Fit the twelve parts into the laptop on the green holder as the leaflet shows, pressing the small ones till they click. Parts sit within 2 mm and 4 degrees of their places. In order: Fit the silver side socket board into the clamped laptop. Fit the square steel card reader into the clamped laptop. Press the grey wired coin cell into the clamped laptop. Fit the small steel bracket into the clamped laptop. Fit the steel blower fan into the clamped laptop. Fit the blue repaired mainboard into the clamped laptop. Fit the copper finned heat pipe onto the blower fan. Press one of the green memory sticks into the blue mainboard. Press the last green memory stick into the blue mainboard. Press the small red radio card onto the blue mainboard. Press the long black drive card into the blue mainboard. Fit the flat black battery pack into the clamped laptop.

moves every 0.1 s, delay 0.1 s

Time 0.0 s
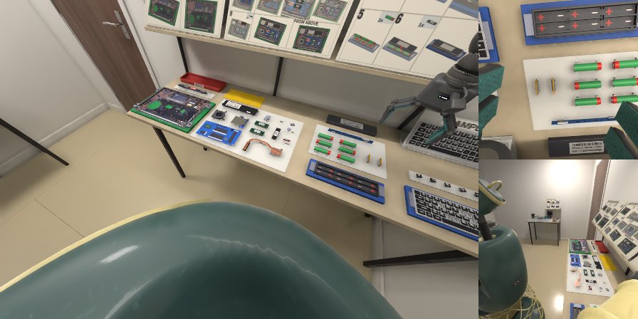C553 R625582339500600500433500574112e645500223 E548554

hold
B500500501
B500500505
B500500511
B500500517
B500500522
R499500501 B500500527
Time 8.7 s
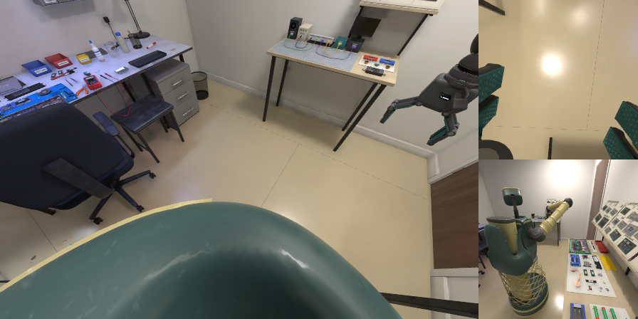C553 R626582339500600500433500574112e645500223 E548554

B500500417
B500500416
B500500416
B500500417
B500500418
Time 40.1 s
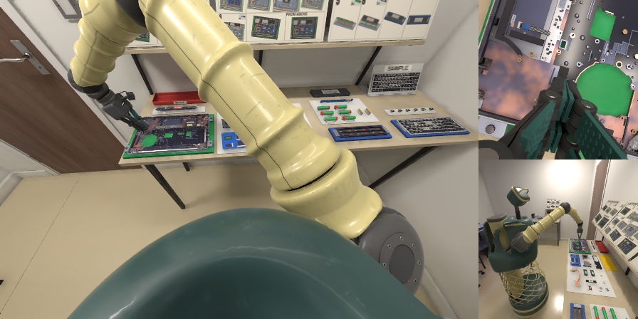C553 R390622387533594505509502400000e466508341 E473554

R540492507500500502540e534474509
R547493507499500502540
R550493506499500503537
R552493507500500503500
R553494507499500502500
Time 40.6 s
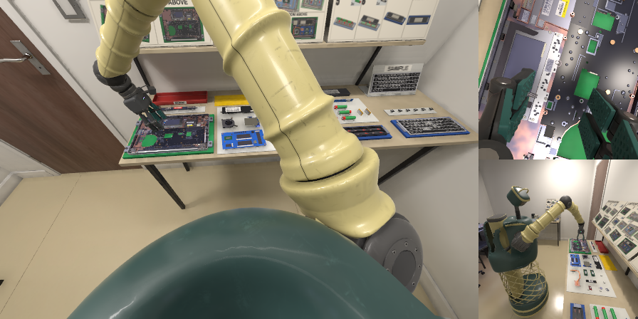C553 R412618390529596505509502400071e484494344 E473554

R554497508499501502500
R553499508499501502500e544484507
R553499508499500502500e545486507
R553499509500500503500e544486506
R553498509500500503500e544486504
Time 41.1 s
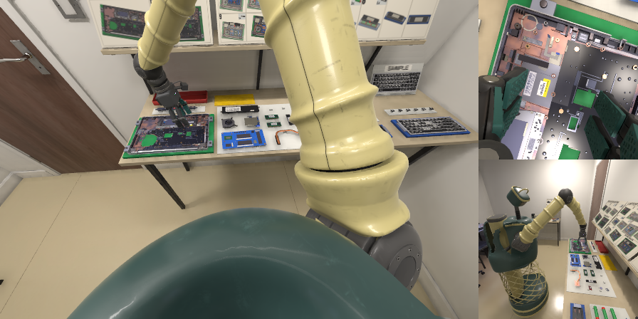C553 R441616394524597504509502400075e508483348 E473554

R553498507499500502500e544489503
R553499507499500502500e544491502
R552500508500500502500e544493501
R552502507500500502500
R552503507500500502500
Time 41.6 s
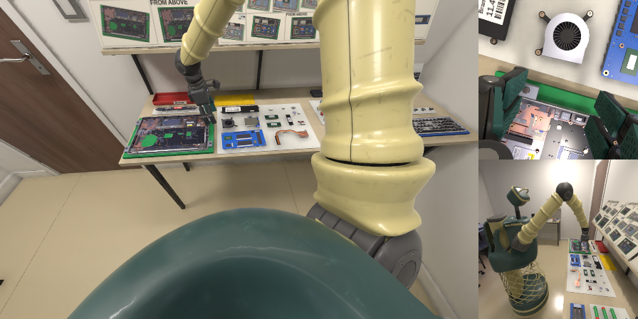C553 R470616399518598503509502400075e532477349 E473554

R553503506499501502500
R553502506499500502500
R551503505500500502500e547500498
R548504505500500502500e544502498
R540506504500500502500e535503497
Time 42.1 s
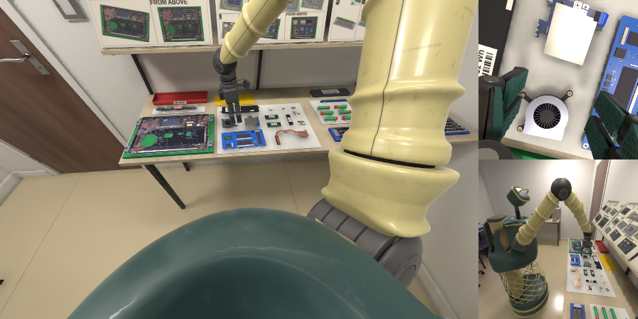C553 R498618402514599503508502400075e557476348 E473554

R531507504
R520507503500500500500
R512505502
hold
R501501500
